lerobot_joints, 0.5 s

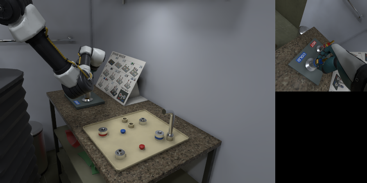R joints 15 28 95 49 -78 -32, 494 -329 117, 0 0 -100, 81 58 0, 19, tips 15 30 124, 24 62 125, 6 66 125, -10 40 62, -21 40 56. Torso joints 460. Base. Camera -626 -467 512, 92 -14 -36, -13 -99 5
{"j1.pos": 14.9, "j2.pos": 28.4, "j3.pos": 94.9, "j4.pos": 48.8, "j5.pos": -77.9, "j6.pos": -32.0, "grip.pos": 19, "thumb_x.pos": 15.3, "thumb_y.pos": 30.4, "thumb_z.pos": 124.1, "index_x.pos": 24.0, "index_y.pos": 62.4, "index_z.pos": 125.0, "middle_x.pos": 5.8, "middle_y.pos": 65.7, "middle_z.pos": 125.4, "ring_x.pos": -9.8, "ring_y.pos": 40.1, "ring_z.pos": 62.1, "little_x.pos": -20.9, "little_y.pos": 39.6, "little_z.pos": 56.1, "t1.pos": 460.2, "forward.pos": 0.0, "left.pos": 0.0, "turn_left.pos": 0.0}

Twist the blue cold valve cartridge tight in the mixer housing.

{"j1.pos": 11.2, "j2.pos": 10.5, "j3.pos": 99.6, "j4.pos": -4.4, "j5.pos": -76.9, "j6.pos": 24.2, "grip.pos": 4, "thumb_x.pos": 17.3, "thumb_y.pos": 51.4, "thumb_z.pos": 117.1, "index_x.pos": 22.0, "index_y.pos": 53.4, "index_z.pos": 122.0, "middle_x.pos": 5.8, "middle_y.pos": 53.7, "middle_z.pos": 120.4, "ring_x.pos": -9.7, "ring_y.pos": 41.0, "ring_z.pos": 56.6, "little_x.pos": -20.8, "little_y.pos": 40.1, "little_z.pos": 52.7, "t1.pos": 460.3, "forward.pos": 0.0, "left.pos": 0.0, "turn_left.pos": 0.0}
